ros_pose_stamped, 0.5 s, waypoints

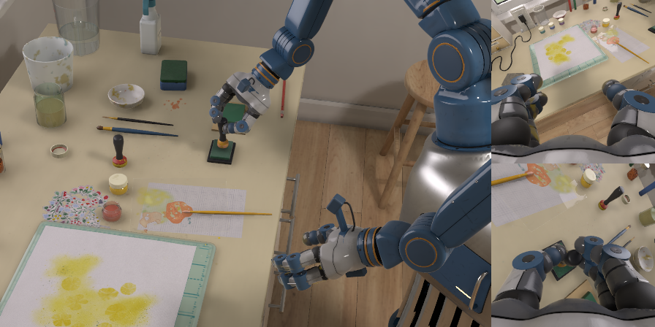R 312 -548 97, 72 -12 -68, 19 -91 36, 11, tips 0 -20 116, 15 11 114, -15 17 118. L 517 -55 214, 43 -75 -50, -90 -41 -14, 76, tips 0 50 116, 15 -48 117, -15 -49 117. Camera 1175 610 1142, -49 -61 -63, -80 60 5
right_pose: {position: {x: 0.3119, y: -0.5484, z: 0.0968}, orientation: {x: 0.903, y: 0.159, z: 0.376, w: 0.132}}
right_gripper: {position: 0.0108}
right_thumb: {thumb_x: 0.0000, thumb_y: -0.0195, thumb_z: 0.1155}
right_index: {index_x: 0.0152, index_y: 0.0109, index_z: 0.1144}
right_middle: {middle_x: -0.0151, middle_y: 0.0170, middle_z: 0.1179}
left_pose: {position: {x: 0.5172, y: -0.0554, z: 0.2136}, orientation: {x: 0.709, y: -0.498, z: 0.451, w: 0.215}}
left_gripper: {position: 0.0756}
left_thumb: {thumb_x: 0.0000, thumb_y: 0.0499, thumb_z: 0.1159}
left_index: {index_x: 0.0150, index_y: -0.0482, index_z: 0.1172}
left_middle: {middle_x: -0.0154, middle_y: -0.0485, middle_z: 0.1174}

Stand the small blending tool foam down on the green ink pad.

right_pose: {position: {x: 0.3124, y: -0.5484, z: 0.0922}, orientation: {x: 0.904, y: 0.159, z: 0.374, w: 0.131}}
right_gripper: {position: 0.0000}
right_thumb: {thumb_x: -0.0005, thumb_y: -0.0138, thumb_z: 0.1130}
right_index: {index_x: 0.0152, index_y: 0.0107, index_z: 0.1144}
right_middle: {middle_x: -0.0117, middle_y: 0.0058, middle_z: 0.1116}
left_pose: {position: {x: 0.5171, y: -0.0554, z: 0.2136}, orientation: {x: 0.706, y: -0.496, z: 0.455, w: 0.219}}
left_gripper: {position: 0.0768}
left_thumb: {thumb_x: 0.0000, thumb_y: 0.0509, thumb_z: 0.1157}
left_index: {index_x: 0.0150, index_y: -0.0481, index_z: 0.1172}
left_middle: {middle_x: -0.0152, middle_y: -0.0485, middle_z: 0.1174}
